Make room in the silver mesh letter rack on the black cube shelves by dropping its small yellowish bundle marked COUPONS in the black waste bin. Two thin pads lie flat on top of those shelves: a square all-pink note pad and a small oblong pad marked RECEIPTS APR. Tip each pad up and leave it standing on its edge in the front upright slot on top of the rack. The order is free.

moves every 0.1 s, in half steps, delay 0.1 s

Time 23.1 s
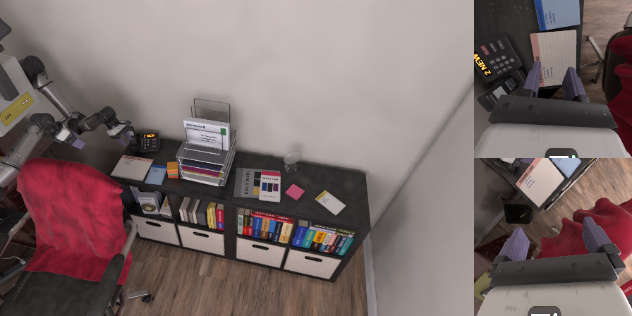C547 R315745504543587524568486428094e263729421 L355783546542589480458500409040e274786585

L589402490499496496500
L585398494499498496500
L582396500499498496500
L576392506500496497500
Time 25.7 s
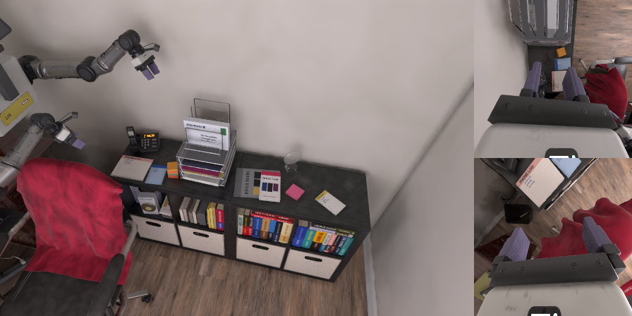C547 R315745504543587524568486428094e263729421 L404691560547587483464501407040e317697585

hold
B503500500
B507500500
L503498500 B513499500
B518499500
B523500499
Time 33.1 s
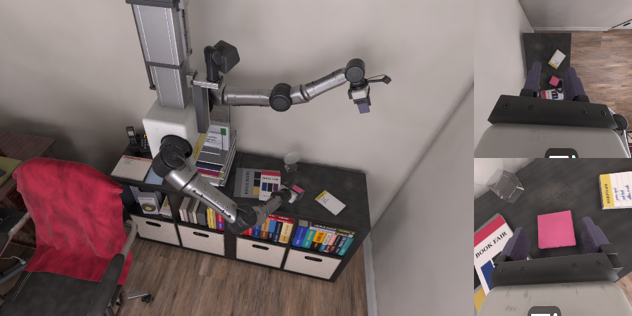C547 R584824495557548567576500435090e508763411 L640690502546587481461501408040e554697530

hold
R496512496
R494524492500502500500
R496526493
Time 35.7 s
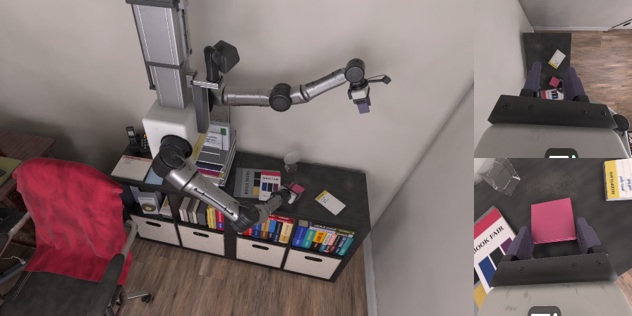C547 R582822494552559562575504434075e514755410 L640690502546587481461501408040e554697530

R461404524507534551500e520442473
R449398534517548557500
R443394537522556562500
R444392536524558562500
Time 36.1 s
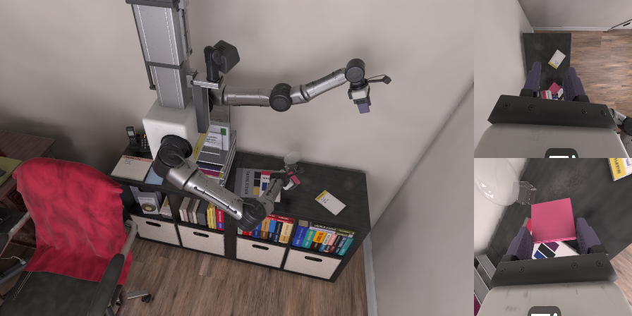C547 R572801500543573554543536417075e517747405 L640691502546587481461501408040e554697530

R442396533523560560500
R437402529522562559500
R431408523521564556500
R427412519520566555500
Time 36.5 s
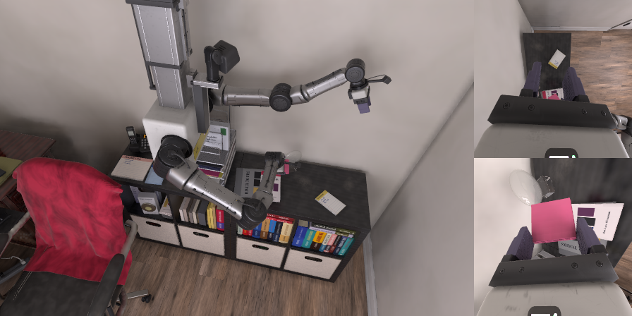C547 R559780506533581549484556419075e517746406 L640690502546587481461501408040e554697530

R423418512517568555500
R418424508516568553500
R414430504514570552500
R411432501513572551500
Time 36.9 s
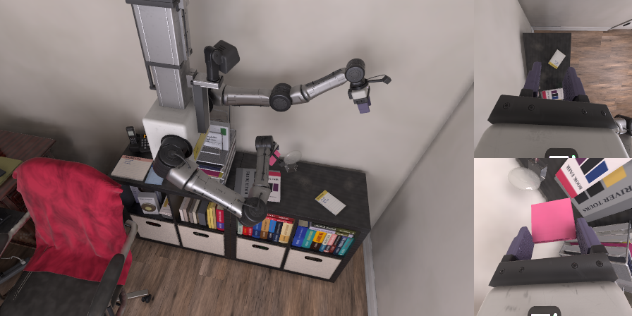C547 R542764507524586544428547448075e518747410 L640690502546587481461501408040e554697530

R412434500513572551500
R414434501514570549500
R418438500511566546500
R425444501510560542500e516480526
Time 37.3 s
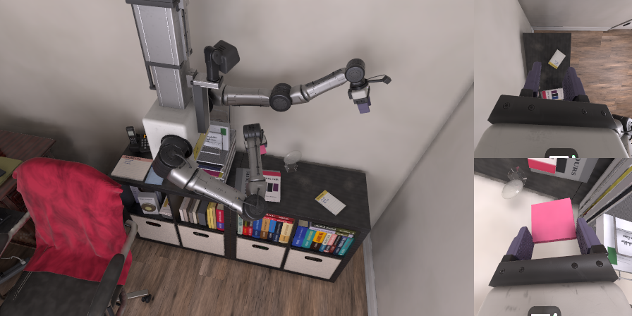C547 R524750507515589542402518496075e519749417 L640690502546587481461501408040e554697530

R443456502508548532500e521458506
R462470500506532522500e518456498
R479484499503516514500e510476495
Re503490500
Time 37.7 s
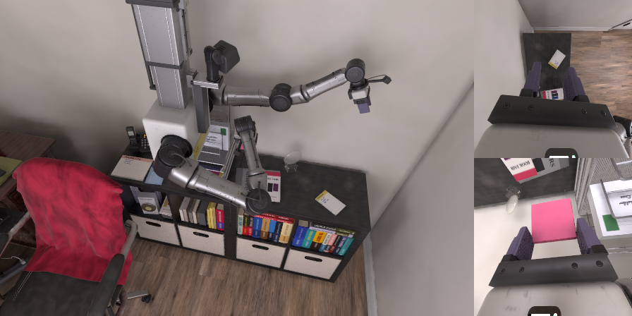C547 R515744507510590543402500522075e523742417 L640690502546587481461501408040e554697530

R499500501
hold
hold
hold
B497500500
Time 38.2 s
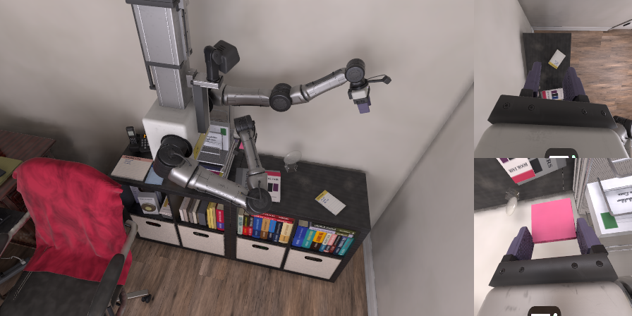C547 R514744507510590543403500522075e523742417 L640690502546587481461501408040e554697530

B489500500
B477500500
B464500500
B453500501
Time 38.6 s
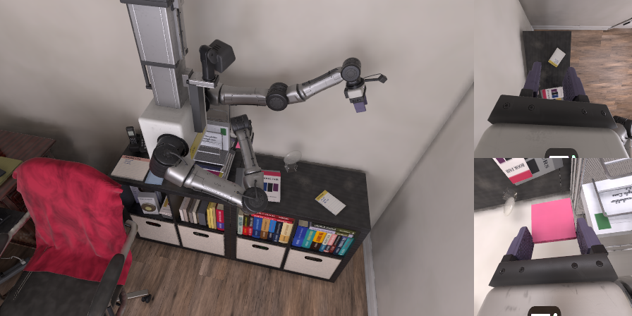C547 R506744509510590543402500522075e514742419 L632690504546587481461501408040e545696532

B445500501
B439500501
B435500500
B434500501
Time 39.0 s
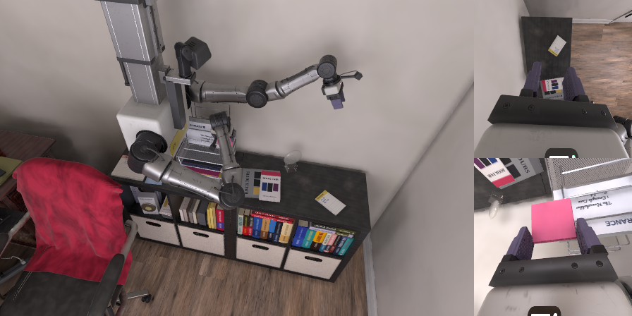C547 R481744515509590543402500522075e490742425 L606690510546587481461501408040e520697537

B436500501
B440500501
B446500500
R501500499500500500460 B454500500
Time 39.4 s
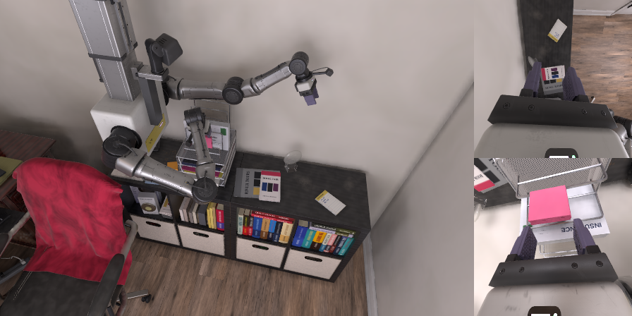C547 R455744521509590543402500522065e464742431 L581691516546587481462501408040e495697543

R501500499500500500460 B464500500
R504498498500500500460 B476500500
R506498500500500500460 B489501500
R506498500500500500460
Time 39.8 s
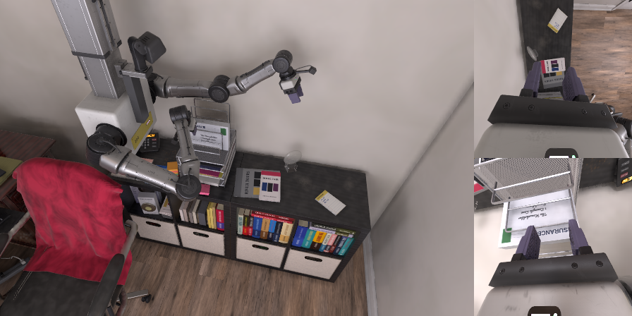C547 R444744523509590543402500522043e453742433 L569691519546587481462501408040e484697546

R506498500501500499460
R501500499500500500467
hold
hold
